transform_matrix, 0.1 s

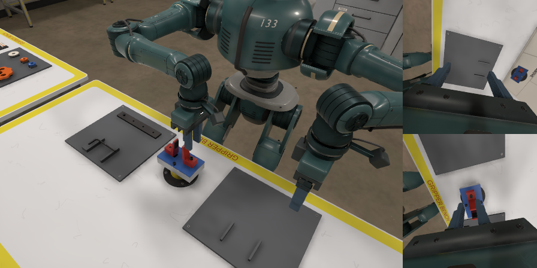R 426 37 960, 0 0 -100, 100 0 0, 26. L 428 331 1003, 1 0 -100, 100 0 1, 85. Base. Camera 825 345 1459, -60 -42 -68, -59 80 3
right matrix: 0.004 1.000 0.003 0.426 1.000 -0.004 0.000 0.037 0.001 0.003 -1.000 0.960; gripper: 0.026
left matrix: -0.003 1.000 0.007 0.428 1.000 0.003 0.001 0.331 0.001 0.007 -1.000 1.003; gripper: 0.085
base: 0.000 0.000 0.000

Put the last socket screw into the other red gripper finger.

right matrix: 0.004 1.000 0.000 0.426 1.000 -0.004 -0.001 0.037 -0.001 0.000 -1.000 0.962
left matrix: -0.003 1.000 0.006 0.428 1.000 0.003 0.001 0.331 0.001 0.006 -1.000 1.003
